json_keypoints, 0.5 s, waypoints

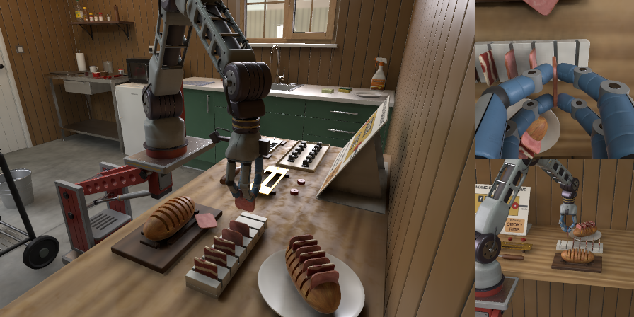R 776 -308 121, 0 0 -100, 0 100 0, 0, tips 18 -8 147, 18 9 146, -18 8 146, -18 -8 146. Camera 1030 -851 446, -42 83 -37, 89 45 1
{"arm": {"points": [776.3, -307.5, 241.2, 776.4, -317.6, 121.2, 776.4, -297.6, 121.2], "thumb": [18.4, -7.5, 146.5], "index": [18.4, 8.5, 146.1], "middle": [-18.4, 7.8, 146.5], "ring": [-18.4, -8.2, 146.1]}}

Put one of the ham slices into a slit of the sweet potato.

{"arm": {"points": [743.4, -332.2, 269.4, 743.4, -342.2, 149.4, 743.4, -322.2, 149.4], "thumb": [18.4, -0.2, 143.4], "index": [18.4, -0.7, 142.2], "middle": [-18.4, -2.0, 142.4], "ring": [-18.4, 1.1, 142.1]}}
